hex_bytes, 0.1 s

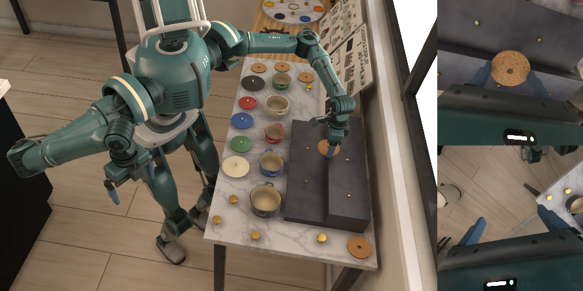R -226 866 611, 0 100 0, 68 0 73, 110. L 422 1078 947, 0 100 0, 17 0 98, 74. Base. Camera 1216, 1 75 66, 100 -1 0

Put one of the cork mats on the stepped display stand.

8008008008008008000007EF7F97FF8008008005BA800800800
